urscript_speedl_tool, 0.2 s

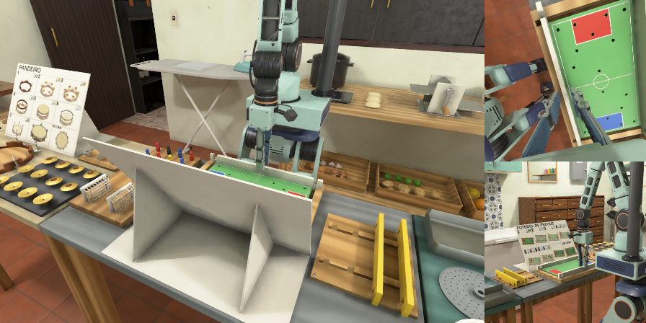R 67 407 702, 0 100 0, -43 0 -90, 26. Base. Camera 1296, 1 50 86, 100 -1 0

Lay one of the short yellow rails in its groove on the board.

speedl(in_tool([0.053, 0.024, -0.102, -0.01, 0.00, 0.22]), a=5)
rq_move(207)
set_base([0.000, 0.000, 0.00])
